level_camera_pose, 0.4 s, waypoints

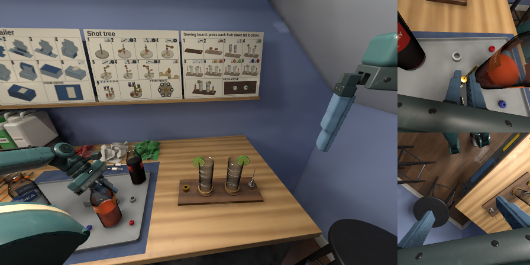R 225 105 143, 0 100 0, -90 0 43, 110. L -315 448 363, 64 77 -9, -14 0 -99, 11. Base. Head 26 29. Camera 511, 0 48 88, 100 0 0
R556526286500600500410500543110 L421612341564577491486500401011 B500500500 E500500

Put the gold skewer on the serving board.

L421610341564576491487500401000
